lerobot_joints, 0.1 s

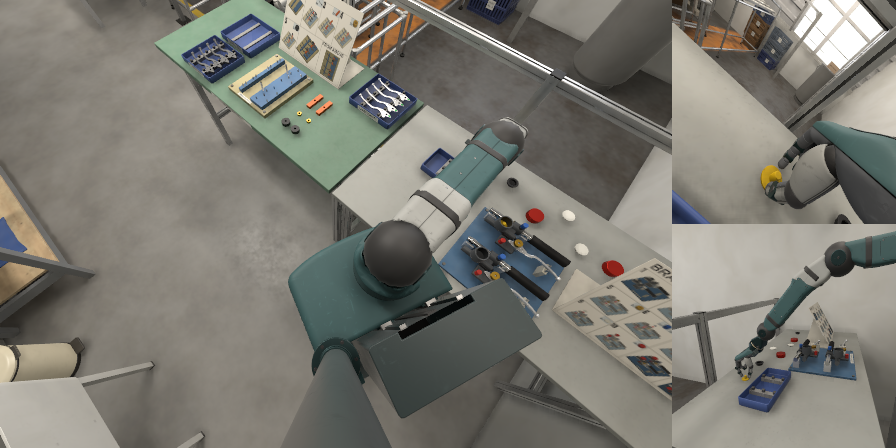R joints 69 87 52 5 0, 326 -665 22, 0 0 -100, 35 -94 0, 12, tips 15 28 125, 15 66 125, 7 44 75. Torso joints 857. Base. Head -25 68. Camera -9 148 934, 34 -16 -93, -42 -91 0
{"j1.pos": 69.4, "j2.pos": 86.9, "j3.pos": 51.7, "j4.pos": 4.6, "j5.pos": 0.1, "grip.pos": 13, "thumb_x.pos": 15.2, "thumb_y.pos": 27.5, "thumb_z.pos": 124.6, "index_x.pos": 15.1, "index_y.pos": 66.2, "index_z.pos": 125.1, "middle_x.pos": 6.6, "middle_y.pos": 43.7, "middle_z.pos": 74.8, "t1.pos": 857.4, "forward.pos": 0.0, "left.pos": 0.0, "turn_left.pos": 0.0, "pan.pos": -25.1, "tilt.pos": 68.1}

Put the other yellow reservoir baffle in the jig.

{"j1.pos": 69.4, "j2.pos": 86.9, "j3.pos": 51.7, "j4.pos": 4.6, "j5.pos": 0.1, "grip.pos": 8, "thumb_x.pos": 15.2, "thumb_y.pos": 33.5, "thumb_z.pos": 124.6, "index_x.pos": 15.1, "index_y.pos": 62.2, "index_z.pos": 126.0, "middle_x.pos": 6.6, "middle_y.pos": 43.6, "middle_z.pos": 74.8, "t1.pos": 857.4, "forward.pos": 0.0, "left.pos": 0.0, "turn_left.pos": 0.0, "pan.pos": -25.1, "tilt.pos": 68.1}
